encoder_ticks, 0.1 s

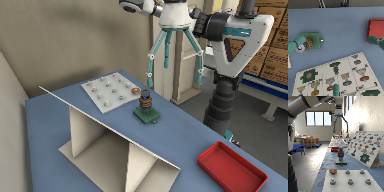R joints 120 28 -83 106 116 -101 33, 518 -32 258, 1 0 -100, 66 75 0, 151, tips 0 -82 200, 71 41 200, -71 41 200. Torso joints 280. Base. Camera 886 229 490, -56 -60 -57, -71 71 -6
3417,2372,1098,3256,3368,899,2418,151,0,-82,200,71,41,200,-71,41,200,280,0,0,2048

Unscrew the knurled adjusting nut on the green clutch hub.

3460,2461,1031,3312,3389,940,2764,132,0,-71,200,62,36,200,-62,36,200,280,0,0,2048
